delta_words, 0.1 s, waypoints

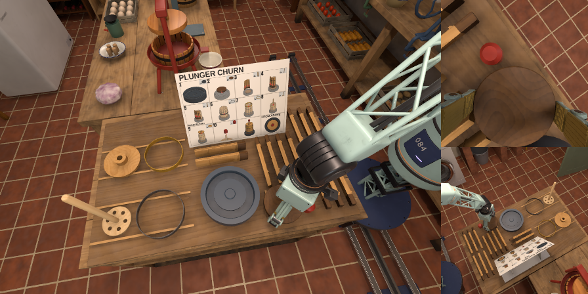R 202 713 194, 0 100 0, -59 0 -81, 131. Camera 1593, -2 86 51, 100 2 0

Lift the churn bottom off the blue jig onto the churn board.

R down 11 away 1 close 9
